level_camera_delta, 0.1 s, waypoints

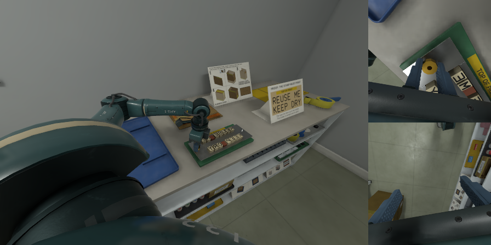R 429 219 -116, 0 100 0, -72 0 70, 110. L 61 445 387, 0 100 0, 38 0 92, 26. Base. Head 44 38. Camera 1367, 0 61 79, 100 0 0

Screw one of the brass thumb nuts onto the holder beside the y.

R500500500 L499503500500500500486 B500500500 E499500
